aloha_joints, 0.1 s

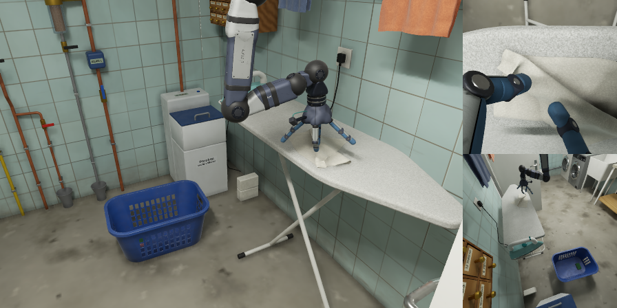R joints 30 -14 132 0 -112 -63, 199 -114 944, 9 -6 -99, 83 56 5, 29, tips 0 -22 146, 115 0 129, 0 23 147, -115 0 129. Torso joints 667. Base. Camera -661 -754 1466, 54 70 -47, 79 -62 -2
[0.517, -0.241, 2.312, -0.006, -1.961, -1.102, 0.20, 0.000, -0.022, 0.146, 0.115, 0.000, 0.129, 0.000, 0.023, 0.147, -0.115, 0.000, 0.129, 0.667, 0.000, 0.000, 0.000]

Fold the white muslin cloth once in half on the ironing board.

[0.363, -0.138, 2.227, 0.001, -1.956, -0.953, 0.20, 0.000, -0.023, 0.147, 0.115, 0.000, 0.129, 0.000, 0.024, 0.146, -0.114, 0.000, 0.129, 0.667, 0.000, 0.000, 0.000]
